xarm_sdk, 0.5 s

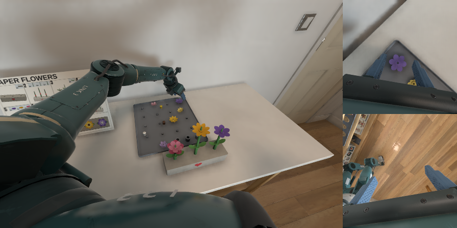R 230 -542 1149, 0 0 -100, 0 -100 0, 110. L 709 277 881, 47 -17 -87, -33 -94 1, 60. Base. Head 26 44. Camera 103 36 1357, 65 31 -70, 44 -90 0
right.set_servo_cartesian([229.7, -541.6, 1148.6, 180.0, 0.0, 0.0])
right.set_gripper_position(850)
left.set_servo_cartesian([709.5, 276.9, 880.7, 179.7, -29.7, -19.0])
left.set_gripper_position(461)
base.move(0.0, 0.0, 0.0)
head.move(25.9, 44.1)

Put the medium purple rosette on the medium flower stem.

right.set_servo_cartesian([229.5, -541.7, 1148.6, 180.0, 0.0, 0.0])
left.set_servo_cartesian([709.7, 276.8, 868.1, 180.3, -30.3, -18.9])
base.move(0.1, -0.2, 0.0)
